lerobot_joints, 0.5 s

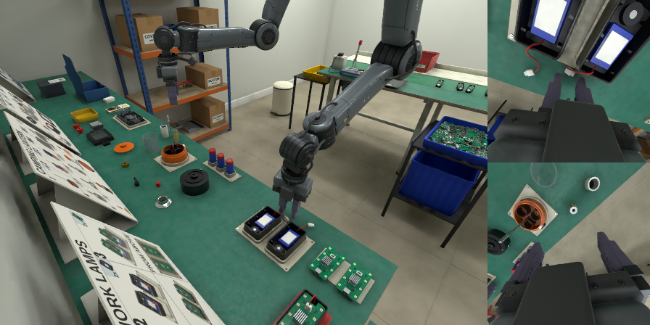R joints 18 -2 -9 78 8 -96 2, 530 -182 210, 0 0 -100, 0 -100 0, 94. L joints -26 -11 20 94 2 -66 24, 214 312 29, 0 0 -100, 75 -66 0, 27. Torso joints 683. Base. Camera 440 815 575, -15 -81 -57, -98 18 0
{"right_j1.pos": 17.5, "right_j2.pos": -2.0, "right_j3.pos": -9.0, "right_j4.pos": 78.4, "right_j5.pos": 7.7, "right_j6.pos": -96.1, "right_j7.pos": 1.5, "right_grip.pos": 100, "left_j1.pos": -25.8, "left_j2.pos": -11.4, "left_j3.pos": 20.1, "left_j4.pos": 94.3, "left_j5.pos": 1.9, "left_j6.pos": -66.3, "left_j7.pos": 24.1, "left_grip.pos": 28, "t1.pos": 682.6, "forward.pos": 0.0, "left.pos": 0.0, "turn_left.pos": 0.0}

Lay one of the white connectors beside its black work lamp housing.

{"right_j1.pos": 17.5, "right_j2.pos": -2.0, "right_j3.pos": -9.0, "right_j4.pos": 78.4, "right_j5.pos": 7.7, "right_j6.pos": -96.1, "right_j7.pos": 1.5, "right_grip.pos": 100, "left_j1.pos": -24.6, "left_j2.pos": -11.0, "left_j3.pos": 20.5, "left_j4.pos": 91.0, "left_j5.pos": 1.7, "left_j6.pos": -64.2, "left_j7.pos": 24.1, "left_grip.pos": 23, "t1.pos": 682.6, "forward.pos": 0.0, "left.pos": 0.0, "turn_left.pos": 0.0}
